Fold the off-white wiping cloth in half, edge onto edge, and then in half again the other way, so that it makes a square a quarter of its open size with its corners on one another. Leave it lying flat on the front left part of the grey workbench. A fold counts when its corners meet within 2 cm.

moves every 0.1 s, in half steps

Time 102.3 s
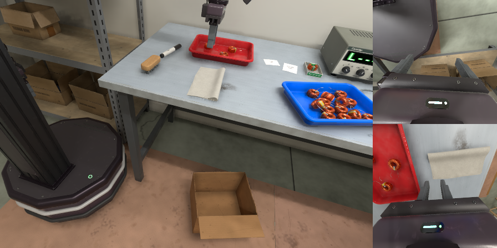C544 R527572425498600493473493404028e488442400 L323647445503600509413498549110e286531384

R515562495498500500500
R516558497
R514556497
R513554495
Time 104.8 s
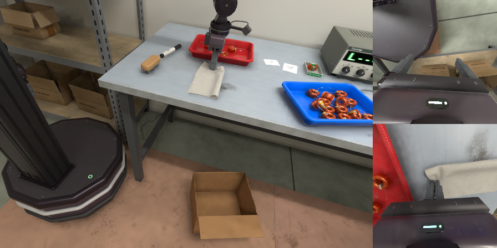C544 R532592424499600494473494404002e498460401 L323647445503600509413498549110e286531384

R497484497531500491500
R495480495535500490500
R494480493537500490500
R496480491537500490500
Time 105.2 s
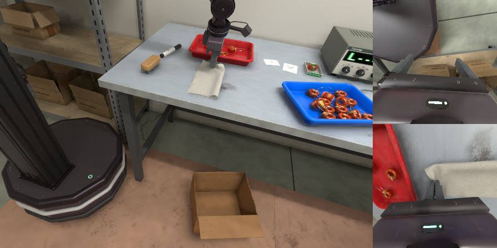C544 R531588423506598519474520406002e495454391 L323647445503600509413498549110e286532384

R495482489535500490500
R495484485535500492500
R495488489529500494500
R495494495
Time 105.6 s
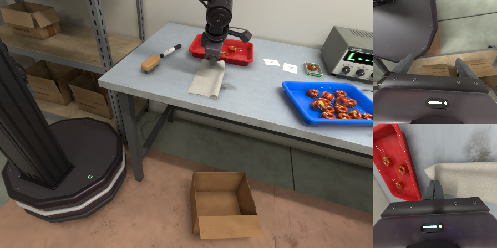C544 R530584420512589543476545414002e492453384 L323647445503600509413498549110e286532384

hold
hold
hold
R496494491513500495504
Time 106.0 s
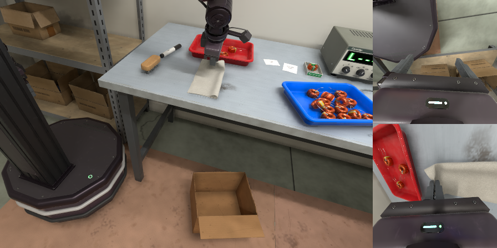C544 R530584420512589544476545414002e492453383 L323647445503600509413498549110e286532384

R493484479527500492500
R491482469535500490500
R488484464535500490500
R482488455531498491500
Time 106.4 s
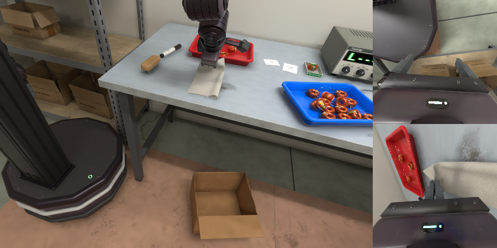C544 R529580414517576562479565427002e493457378 L323647445503600509413498549110e286532384

R482490447525500492500
R481496441516500497500
R480502439508500498500
R481506441
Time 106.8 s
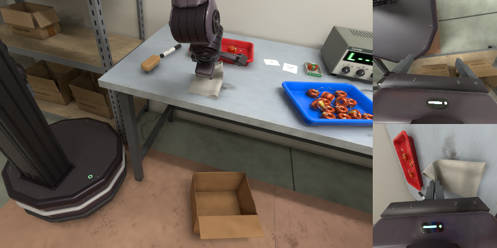C544 R525579401520567571482574435002e495464375 L323647445503600509413498549110e286532384

R481512443
R479518441498500500500
R481524443496500501500
R486526454494500501500
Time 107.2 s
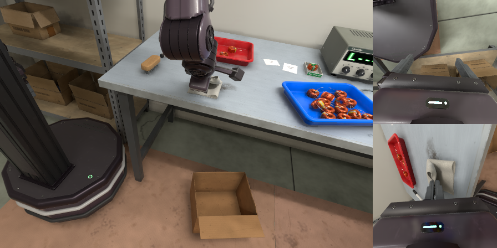C544 R520583387519569570482573434002e497472374 L323647445503600509413498549110e286532384

R488528466492500502500
R491526475490500502500
R494522483490500502500
R496516493
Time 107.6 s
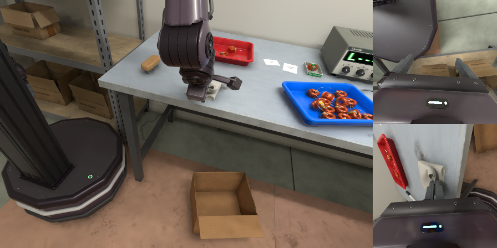C544 R519587382518573566481569430002e498476375 L323647445503600509413498549110e286532384

R498510498
hold
hold
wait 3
R498500502
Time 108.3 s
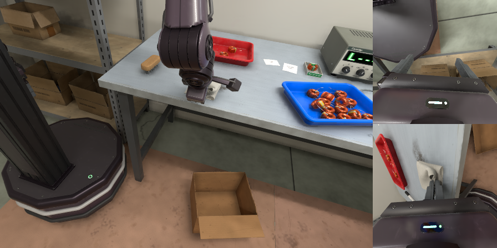C544 R519589382518573566481568429002e498477375 L323647445503600509413498549110e286532384

hold
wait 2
R500502500500500500514
R500502500500500500512
hold
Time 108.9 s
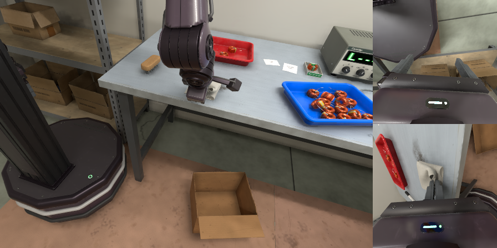C544 R519589382518573566480568429006e498477375 L323647445503600509413498549110e286532384

hold
hold
hold
R497496495
R492488483
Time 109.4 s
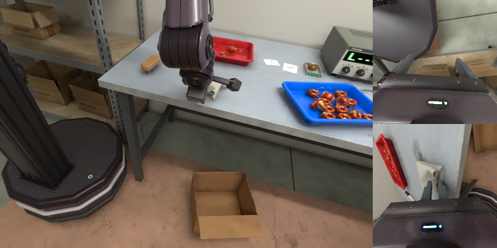C544 R519588382518573566480568430014e498477375 L323647445503600509413498549110e286532384

R492478475494500501500
R492468471486500503500
R494468481483510508500
R495476497485528516500
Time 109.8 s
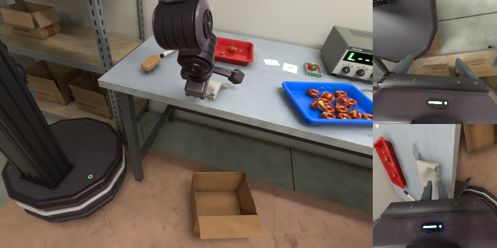C544 R517582376518579559476562425014e496467376 L323647445503600509413498549110e286532384

R497486507486548521540
R501490512486566528540
R501492516482574531540
R500492518481576533540
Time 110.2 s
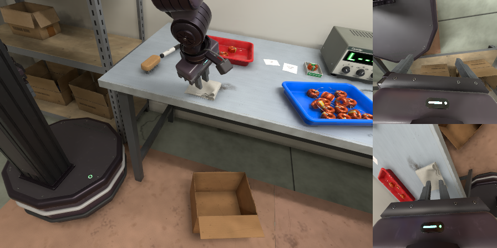C544 R518579378524589540433545440027e490450381 L323647445503600509413498549110e286532384

R500496518483576532531
R500502518483576532500
R500504516481576533500
R501506514481576533500
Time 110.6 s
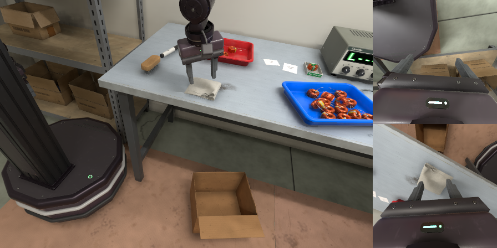C544 R518579383516598515403518486058e485440387 L323647445503600509413498549110e286532384

R500508510482570531500e504498518
R499510506485558524500e509506512
R499510504491540516500e509510504
hold
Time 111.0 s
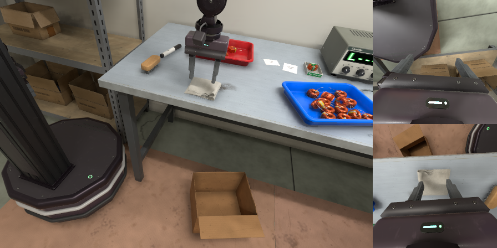C544 R518581385501600501404501528058e486442389 L323647445503600509413498549110e286531384

hold
R498500500500500500500
hold
hold
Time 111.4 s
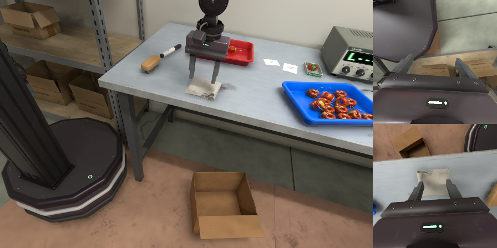C544 R518581385500600500404500529058e487442389 L323647445503600509413498549110e286531384

R498522498
R497540497
R496540493
R498530492
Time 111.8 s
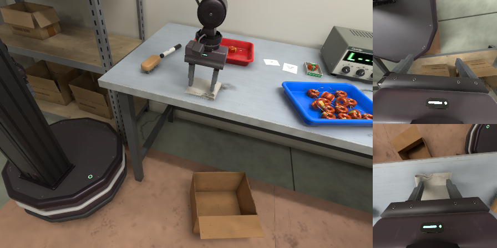C544 R518588383500600500404500529058e490447388 L323647445503600509413498549110e286531384

R496522493
R494518493
R497512495
R499508496
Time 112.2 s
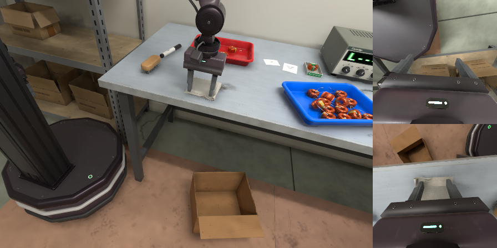C544 R517591382500600500404500529058e492450387 L323647445503600509413498549110e286531384

R498506498
hold
hold
hold
R498490500
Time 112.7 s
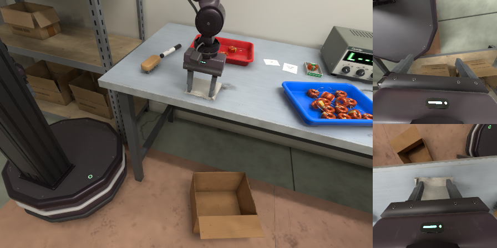C544 R517591382500600500404500529058e492450387 L323647445503600509413498549110e286531384

R498476500
R500456498
R499438494
R495426489
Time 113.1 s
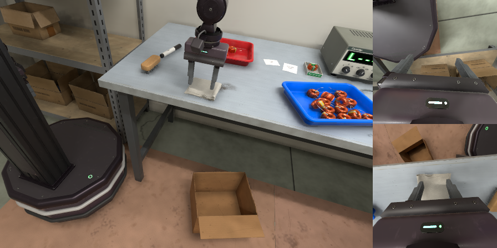C544 R517582381500600500404500529058e487443388 L323647445503600509413498549110e286531384

R493420485e451440519
R493426487
R495440489
R498466492
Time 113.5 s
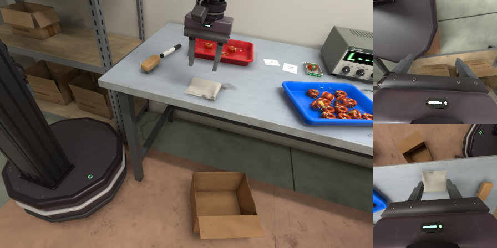C544 R516567379500600500404500529058e477431391 L323647445503600509413498549110e286531384

hold
hold
R498502500
R498504500
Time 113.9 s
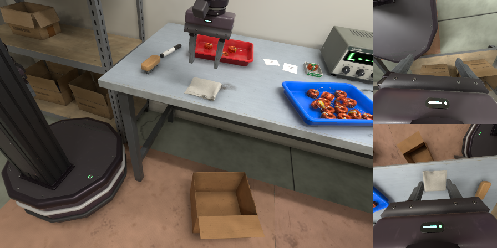C544 R516565378500600500404500529058e476430391 L323647445503600509413498549110e286531384

R500526502
R507554503
R511576504
R511584504
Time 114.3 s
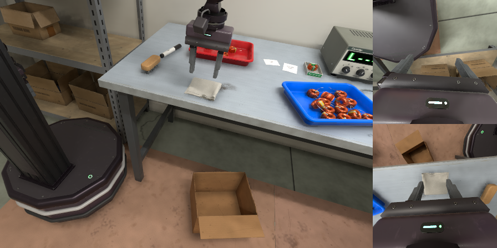C544 R518574379500600500404500529058e483437389 L323647445503600509413498549110e286531384

R509578504
R505558503
R500540502
R498530500
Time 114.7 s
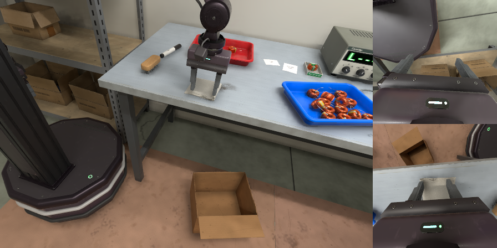C544 R519588379500600500404500529058e491448386 L323647445503600509413498549110e286531384

R498522500e511518506
R500516500e508510507
hold
hold
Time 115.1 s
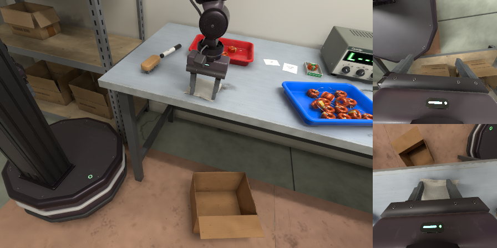C544 R519592379500600500404500529058e492451386 L323647445503600509413498549110e286531384

R498492500
R498478500
R498456498
R497436497
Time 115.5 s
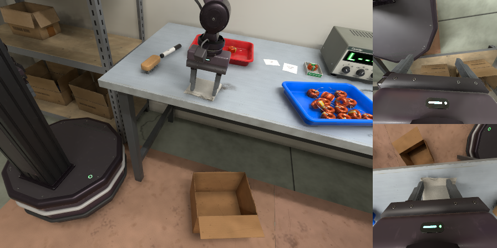C544 R519586379500600500404500529058e490447387 L323647445503600509413498549110e286531384

R496422493
R496418491
R496430493
R496446493
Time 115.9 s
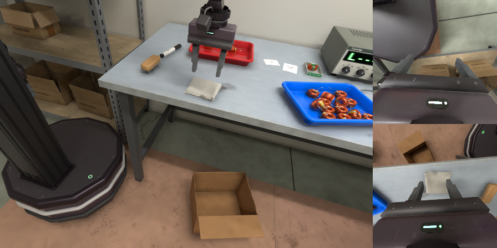C544 R519569378500600500404500529058e480434390 L323647445503600509413498549110e286531384

R497472495
hold
R498502500
hold
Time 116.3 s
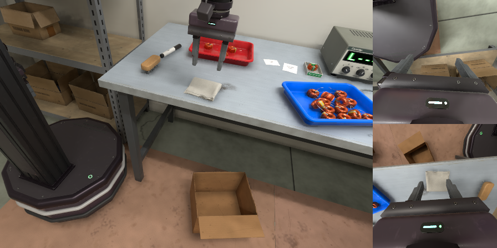C544 R519565377500600500404500529058e477432390 L323647445503600509413498549110e286531384

hold
hold
hold
hold
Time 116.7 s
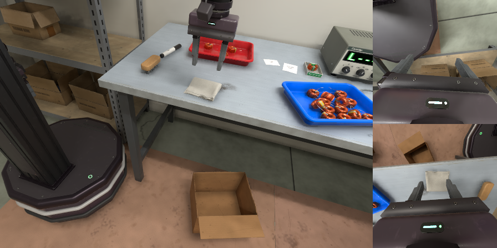C544 R519565377500600500404500529058e477432390 L323647445503600509413498549110e286531384

hold
hold
hold
hold
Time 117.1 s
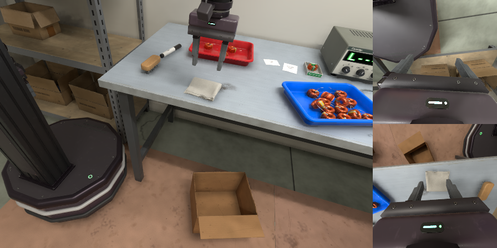C544 R519565377500600500404500529058e477432390 L323647445503600509413498549110e286531384

done
